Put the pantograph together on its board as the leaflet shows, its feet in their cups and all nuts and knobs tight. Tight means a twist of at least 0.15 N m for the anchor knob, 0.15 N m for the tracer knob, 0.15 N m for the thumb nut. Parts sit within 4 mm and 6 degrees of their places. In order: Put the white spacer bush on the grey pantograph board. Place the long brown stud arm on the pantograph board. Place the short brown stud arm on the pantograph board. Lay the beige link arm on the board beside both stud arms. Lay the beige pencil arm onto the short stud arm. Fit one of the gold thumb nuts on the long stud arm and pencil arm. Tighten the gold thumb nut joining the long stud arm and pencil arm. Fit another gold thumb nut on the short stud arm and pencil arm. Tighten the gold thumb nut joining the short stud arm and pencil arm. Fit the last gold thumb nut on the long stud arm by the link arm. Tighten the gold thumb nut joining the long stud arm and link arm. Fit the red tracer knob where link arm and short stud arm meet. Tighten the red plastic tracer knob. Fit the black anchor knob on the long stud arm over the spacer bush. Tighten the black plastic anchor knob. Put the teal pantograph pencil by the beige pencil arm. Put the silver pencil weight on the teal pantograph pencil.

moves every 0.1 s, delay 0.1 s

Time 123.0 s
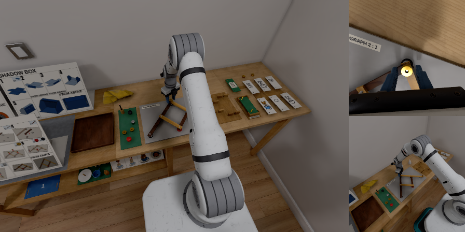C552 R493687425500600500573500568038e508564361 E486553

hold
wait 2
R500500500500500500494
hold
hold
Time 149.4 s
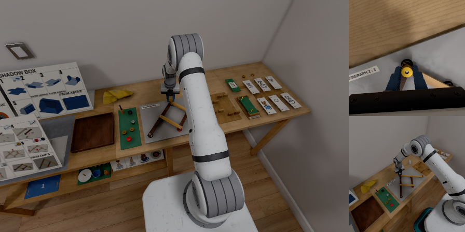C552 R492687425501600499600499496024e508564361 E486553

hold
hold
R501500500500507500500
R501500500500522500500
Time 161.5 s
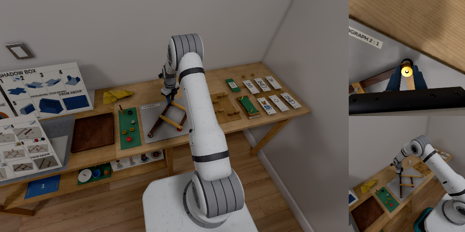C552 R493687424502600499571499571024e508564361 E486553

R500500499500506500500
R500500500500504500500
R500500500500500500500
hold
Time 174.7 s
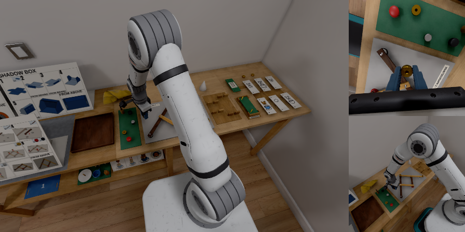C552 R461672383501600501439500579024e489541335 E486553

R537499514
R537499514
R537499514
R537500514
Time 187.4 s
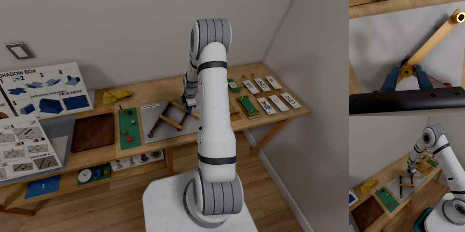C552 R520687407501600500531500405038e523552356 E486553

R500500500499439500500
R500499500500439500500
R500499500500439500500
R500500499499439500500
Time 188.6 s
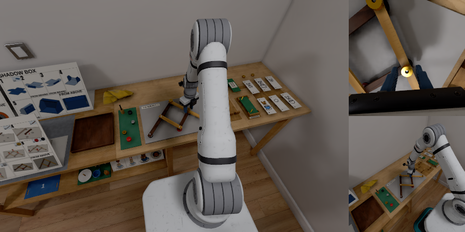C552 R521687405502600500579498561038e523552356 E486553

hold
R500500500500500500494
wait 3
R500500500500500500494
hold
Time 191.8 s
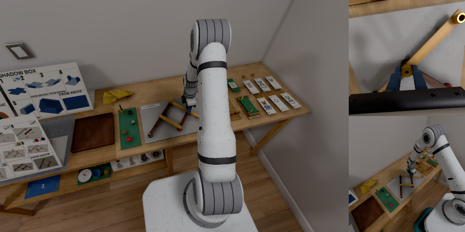C552 R521687407501600499514499401024e523552356 E486553

R500500500501541500500
R500500500501540500500
R500500500501540500500
R500500500501540500500
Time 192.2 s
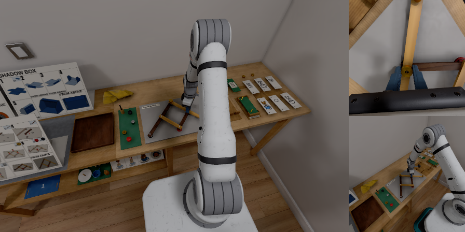C552 R521687407500600500455500410024e523552356 E486553

R500500500501533500500
R500500500500517500500
R500500500500505500500
hold
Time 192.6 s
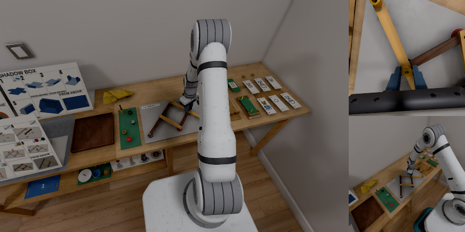C552 R522687407500600500421500439024e523552356 E486553

hold
R500500500500500500515
R500500500500500500514
hold
hold
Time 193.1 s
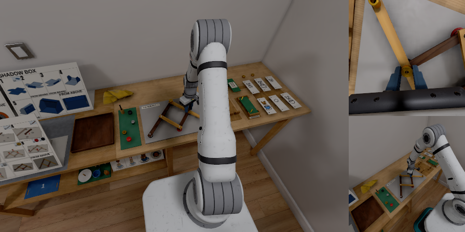C552 R522687407500600500421500439027e523552356 E486553

hold
hold
hold
R500499500500489500500
R500499500500465500500
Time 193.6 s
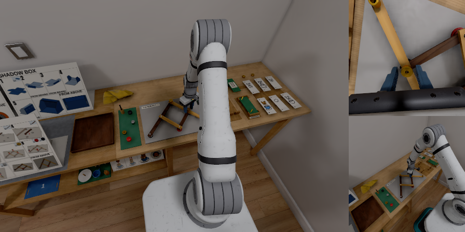C552 R522687407500600500421500439038e523552356 E486553

R500500499499447500500
R500500499499440500500
R500500500500439500500
R500500501500439500500
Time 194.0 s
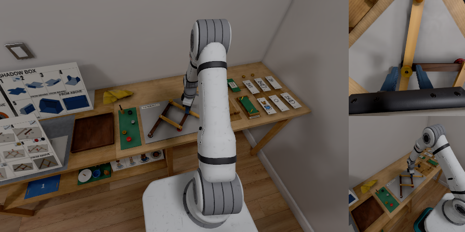C552 R521687407500600499475500403038e523552356 E486553

R500500500499440500500
R500500500499440500500
R500500500499439500500
R500499499499439500500
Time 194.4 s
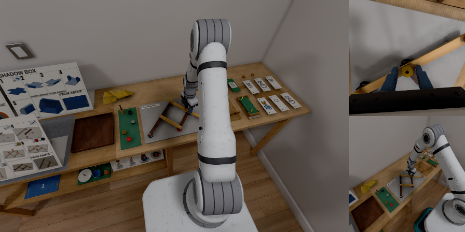C552 R520687407501600499560499420038e523552356 E486553

R500499500500439500500
R501500500500439500500
R501500500499439500500
R500500500499439500500
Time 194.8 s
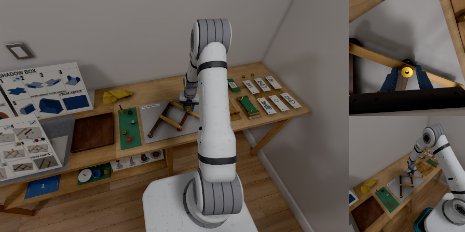C552 R520687406501600500600499498038e523552356 E486553

R499500500500451500500
R500500499500474500500
hold
hold
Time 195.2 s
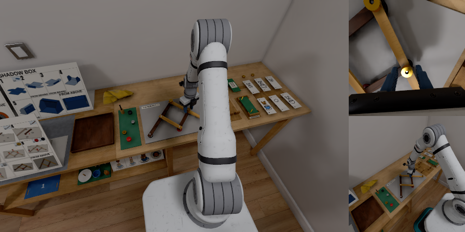C552 R521687405501600500580499560038e524552356 E486553

hold
hold
R499500500500500500494
hold
hold
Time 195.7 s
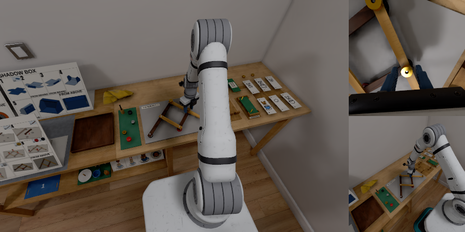C552 R521687405501600500579499561037e524552356 E486553

R500499500500500500494
hold
R500500500500500500494
hold
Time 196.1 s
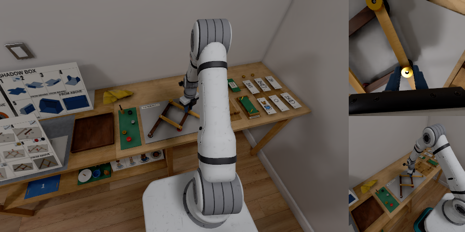C552 R520687405501600500579499561026e523552356 E486553

hold
hold
R500500500500500500494
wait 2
R501500500500508500500
R501500500500523500500
R500500500501535500500
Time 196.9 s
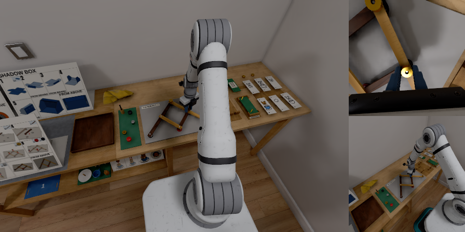C552 R520687406501600500582499558024e524552356 E486553

R500500500501540500500
R500500500500541500500
R500500500500540500500
R500500500500540500500
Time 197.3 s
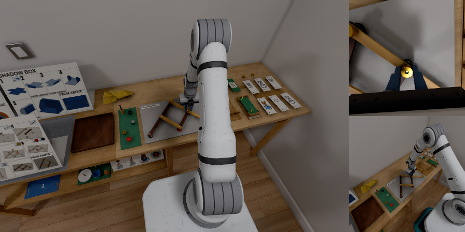C552 R520687406501600500600499506024e523552356 E486553

R500500500500541500500
R500500499501541500500
R500500499501540500500
R500500499500540500500
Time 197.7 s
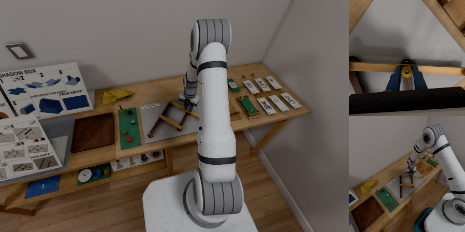C552 R520687407501600500586499448024e523552356 E486553

R500500500500540500500
R500500500500540500500
R500500500501541500500
R500500500501541500500
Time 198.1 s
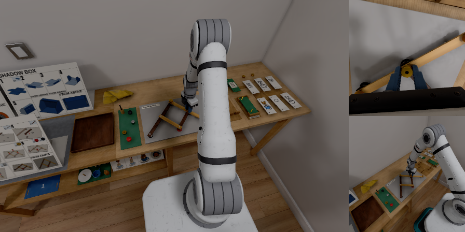C552 R520687407501600499542499409024e523552356 E486553

R500500500501540500500
R500500500501540500500
R500500500501540500500
R500500500501541500500
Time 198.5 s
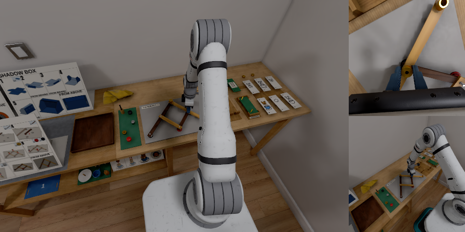C552 R521687407501600499484500401024e523552356 E486553

R500500500501541500500
R499500500501540500500
R499500500501532500500
R500500500500517500500
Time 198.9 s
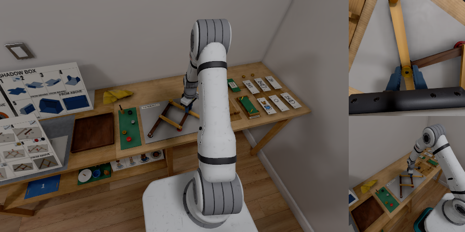C552 R522687407500600500431500428024e523552356 E486553

R500500500500505500500
hold
hold
R500500500500500500514
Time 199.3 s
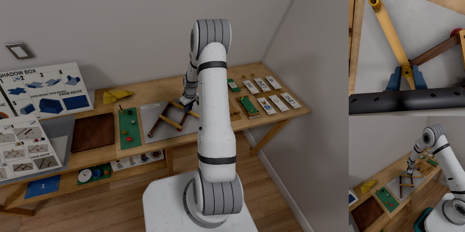C552 R522687407500600500421500439024e523552356 E486553

hold
hold
hold
hold
hold
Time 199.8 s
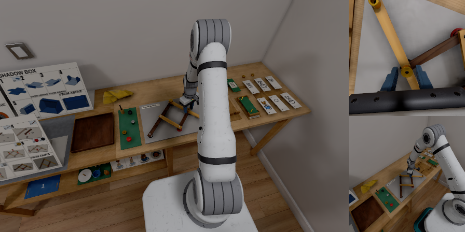C552 R522687407500600500421500439038e523552356 E486553

hold
R500500500500489500500
R500499500500465500500
R500499500499447500500
R500500500499440500500
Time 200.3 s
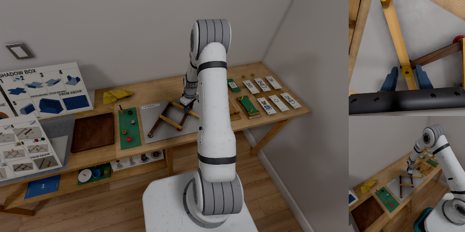C552 R521687407500600500436500423038e523552356 E486553

R500500500499439500500
R500500500500439500500
R500500500500440500500
R501500499499440500500
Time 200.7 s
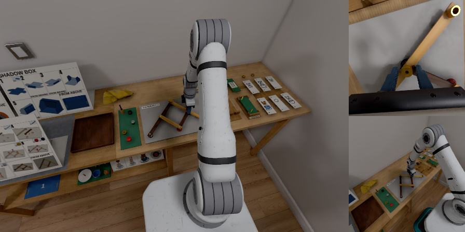C552 R520687407501600500520500402038e523552356 E486553

R501500500499439500500
R500499500499439500500
R499499500499439500500
R499500500500439500500
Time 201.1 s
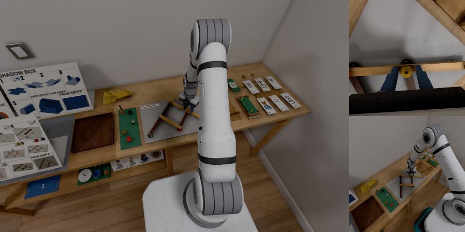C552 R520687406501600500589499454038e523552356 E486553

R500500500500439500500
R501500500499439500500
R500500500499451500500
R500500500500474500500
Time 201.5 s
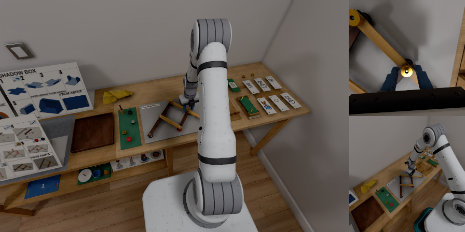C552 R520687405501600500591499541038e523552356 E486553

hold
hold
hold
hold
R500500500500500500494
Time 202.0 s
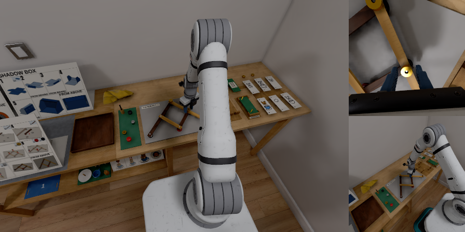C552 R521687405501600500579499561038e524552356 E486553

hold
hold
R500499499500500500494
hold
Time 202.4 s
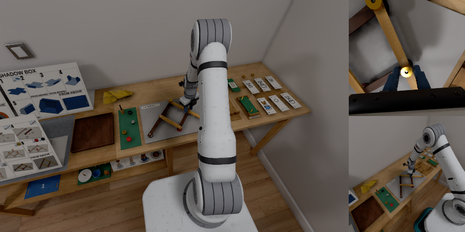C552 R521688405501600500579499561028e524552356 E486553

R500500500500500500494
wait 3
R500500500500500500494
hold
hold
R500500500500508500500
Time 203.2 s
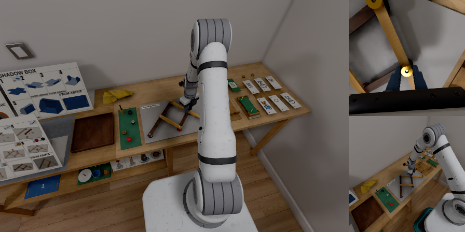C552 R521687405501600500579499561024e524552356 E486553

R500500500500523500500
R500500500501535500500
R500500500501540500500
R500500500500541500500
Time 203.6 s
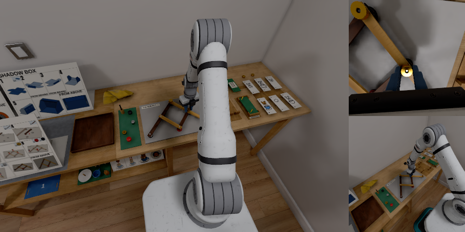C552 R520687405501600500594499535024e523552356 E486553

R500500500500540500500
R500500500500540500500
R500500500501541500500
R500500500501541500500
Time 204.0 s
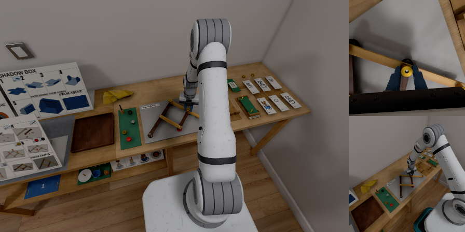C552 R520687406501600499597499476024e523552356 E486553

R500500500500540500500
R500500500500540500500
R500500500501540500500
R500500500501540500500
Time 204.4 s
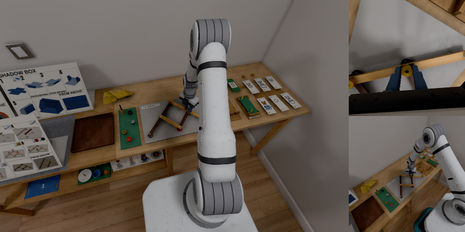C552 R520687407501600499567499426024e523552356 E486553

R500500500500541500500
R500500500500541500500
R500500500501540500500
R500500500501540500500
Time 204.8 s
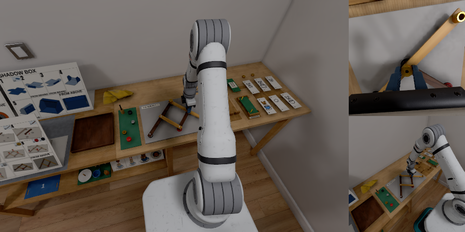C552 R520687407501600499513499401024e523552356 E486553

R500500500501540500500
R500500500501541500500
R500500500501541500500
R500500500501540500500
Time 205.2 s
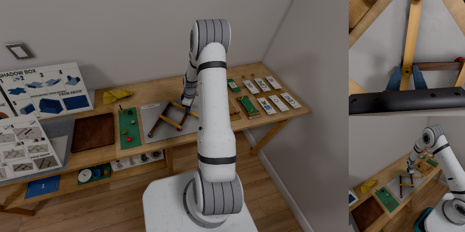C552 R521687407501600500455500411024e523552356 E486553

R500500500500533500500
R500500500500517500500
hold
hold
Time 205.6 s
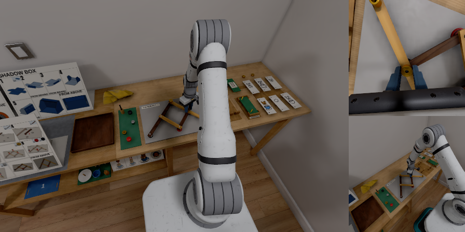C552 R522687407500600500421500439024e523552356 E486553

R500500500500500500515
R500500500500500500514
hold
hold
hold
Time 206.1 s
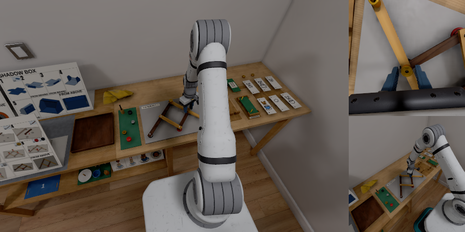C552 R522688407501600500421500439038e523552356 E486553

hold
R500499500500489500500
R500499499500465500500
R501500499500447500500
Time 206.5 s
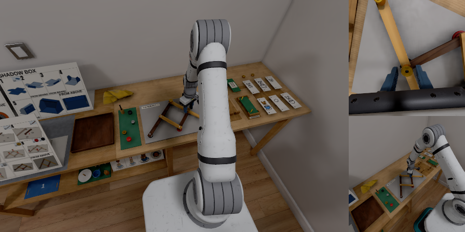C552 R521687407501600500429500430038e523552356 E486553

R501500500499440500500
R500500500499439500500
R500500500499439500500
R500500500500439500500
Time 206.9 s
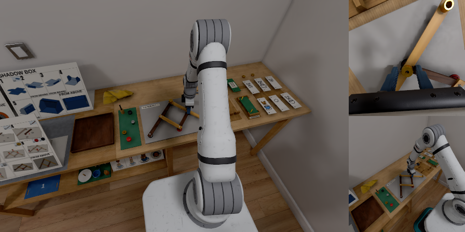C552 R521688407501600499509499400038e523552356 E486553

R500500500500440500500
R500500499499440500500
R500499500499439500500
R500499500499439500500
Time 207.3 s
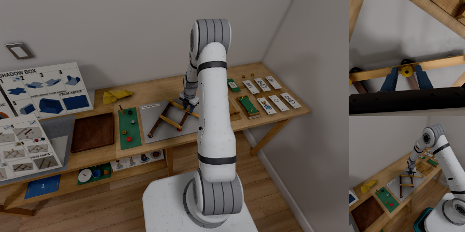C552 R520688406501600500583499445038e523552356 E486553

R500500500500439500500
R500500500500439500500
R500500500500439500500
R500500500500451500500
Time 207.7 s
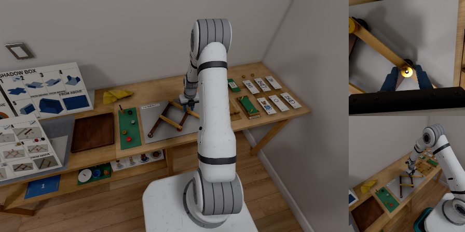C552 R520687406501600500595499531038e523552356 E486553

R500500500500474499500
hold
hold
hold
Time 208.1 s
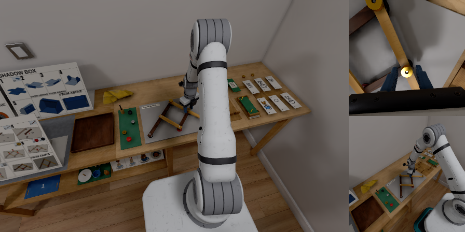C552 R521688405502600501579498561038e523552356 E486553

hold
R500500499500500500494
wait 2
R500499500500500500494
hold
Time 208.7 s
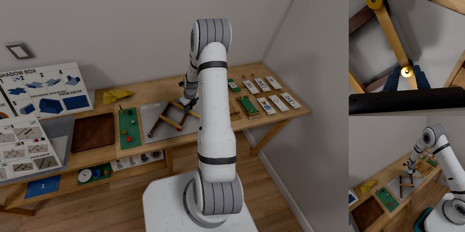C552 R521688405502600501579498561032e523552356 E486553

R500500500500500500494
R500500500
hold
hold
R500500500500500500494
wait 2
R500500500500508500500
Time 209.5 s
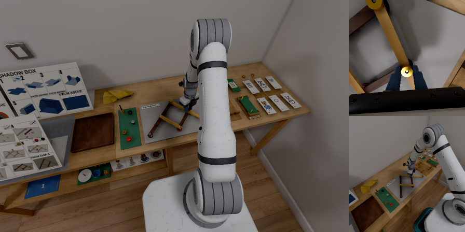C552 R520687405502600501579498561024e523552356 E486553

R500500500500523500500
R500500500500535500500
R500500500500540501500
R500500500501541501500
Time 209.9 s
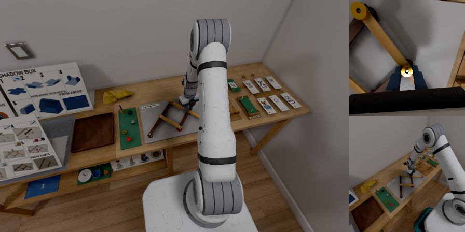C552 R520687405502600500594498535024e523552356 E486553

R500500500501540500500
R500500500500540500500
R500500500500541500500
R500500500501541500500
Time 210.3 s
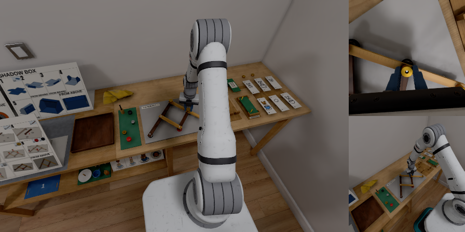C552 R520687406502600500597498477024e523552356 E486553

R500500500501540500500
R500500500500540500500
R500500500500540500500
R500500500501540500500
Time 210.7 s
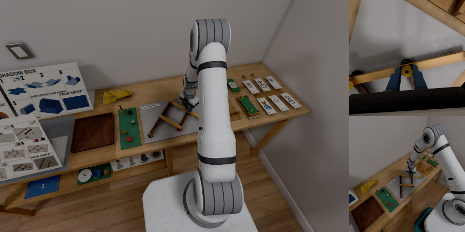C552 R520687407502600499567498426024e523552356 E486553

R500500500501540501500
R500500500501541501500
R500500500501541500500
R500500500500540500500
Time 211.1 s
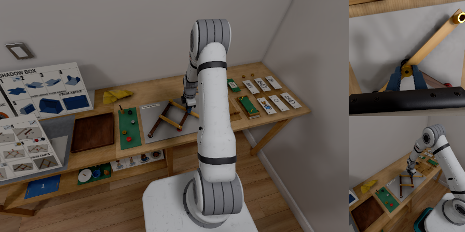C552 R521687407501600499513499401024e523552356 E486553

R500500500500540500500
R500500500501541500500
R500500500501541500500
R500500500501540500500
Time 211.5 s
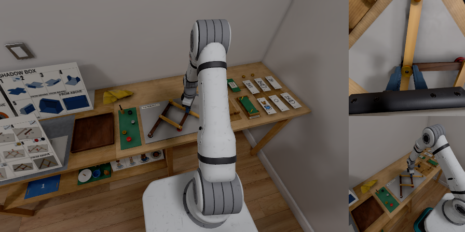C552 R521688407501600499455500411024e523552356 E486553

R500500500500532500500
R500500500500517500500
hold
hold
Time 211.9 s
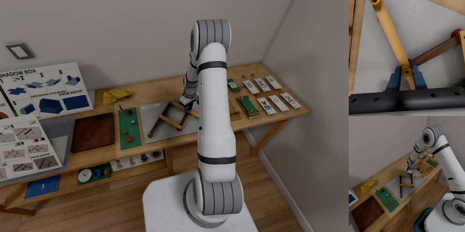C552 R522688407500600499421500439024e523552356 E486553

R500500500500500500514
hold
hold
hold
hold
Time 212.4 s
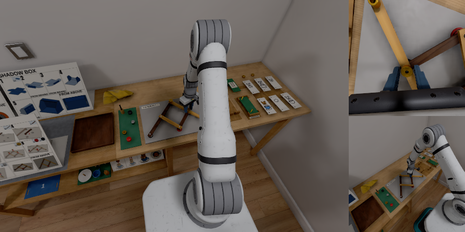C552 R522688407500600499421500439035e523552356 E486553

hold
hold
R500499500500489500500
R500499500500465500500
R500500499499447500500
